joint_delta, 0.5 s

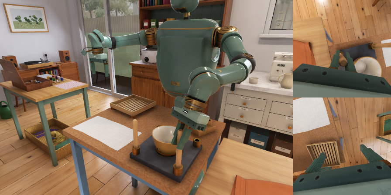R joints 69 69 -59 107 127 -124 79, 422 -383 1089, 0 0 -100, 0 -100 0, 110. L joints 72 30 -63 52 91 -78 14, 672 284 997, 37 -17 -91, -41 -91 0, 17. Torso joints 414. Base. Camera 1102 479 1334, -75 -55 -36, -59 81 -1

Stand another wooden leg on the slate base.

L486494501486490520485483 B500500500
